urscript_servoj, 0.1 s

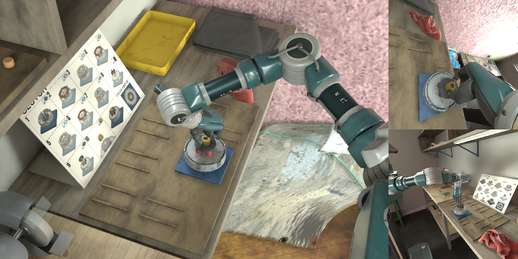R joints 104 44 -118 86 -89 109 -17, 520 -319 118, 0 -1 -100, -58 -81 1, 9, tips 16 31 124, 16 65 125, 7 45 63, -10 43 56, -22 41 51. Torso joints 710. Base. Camera 245 504 1084, 24 -64 -73, -94 -35 0
servoj([1.8179, 0.7745, -2.0626, 1.4986, -1.5598, 1.9024, -0.2979])
rq_move(231)
set_thumb([0.016, 0.031, 0.124])
set_index([0.016, 0.065, 0.125])
set_middle([0.007, 0.045, 0.063])
set_ring([-0.010, 0.043, 0.056])
set_little([-0.022, 0.041, 0.051])
set_torso([0.710])
set_base([0.000, 0.000, 0.0000])

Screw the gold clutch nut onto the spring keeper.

servoj([1.7784, 0.7215, -2.0587, 1.2651, -1.2946, 1.9479, 0.0308])
rq_move(255)
set_thumb([0.017, 0.041, 0.121])
set_index([0.017, 0.052, 0.122])
set_middle([0.007, 0.044, 0.063])
set_ring([-0.010, 0.042, 0.056])
set_base([0.000, 0.000, 0.0003])
